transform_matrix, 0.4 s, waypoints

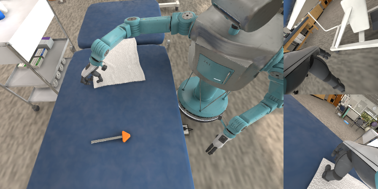R 718 -448 764, 5 14 -99, 81 -58 -4, 22, tips 17 21 106, 17 73 108, 6 44 74. L 429 260 446, -1 0 -100, -100 0 1, 96, tips 15 12 123, 21 -106 124, 4 -106 125. Camera 860 104 1402, -36 -39 -85, -68 73 -5
right matrix: 0.582 0.812 0.053 0.718 0.800 -0.583 0.142 -0.448 0.147 -0.040 -0.988 0.764; gripper: 0.022; thumb: 0.017 0.021 0.106; index: 0.017 0.073 0.108; middle: 0.006 0.044 0.074
left matrix: 0.001 -1.000 -0.012 0.429 -1.000 -0.001 -0.001 0.260 0.001 0.012 -1.000 0.446; gripper: 0.096; thumb: 0.015 0.012 0.123; index: 0.021 -0.106 0.124; middle: 0.004 -0.106 0.125

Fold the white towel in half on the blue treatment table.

right matrix: 0.580 0.812 0.060 0.718 0.799 -0.582 0.150 -0.447 0.157 -0.039 -0.987 0.747; thumb: 0.016 0.020 0.106; index: 0.016 0.073 0.108; middle: 0.006 0.043 0.075
left matrix: 0.000 -1.000 -0.012 0.429 -1.000 0.000 -0.001 0.260 0.001 0.012 -1.000 0.445
